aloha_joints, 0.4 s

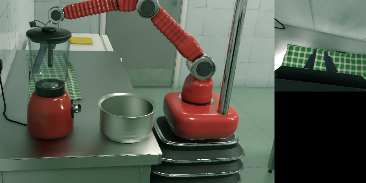R joints 4 41 64 5 54 -10, 809 -38 77, 37 5 -93, 7 -100 -2, 35. Camera 690 1697 693, -19 -90 -38, -98 18 7
[0.074, 0.714, 1.111, 0.093, 0.947, -0.182, 0.27]

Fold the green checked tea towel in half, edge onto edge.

[0.238, 0.680, 1.220, 0.248, 0.765, -0.448, 0.27]
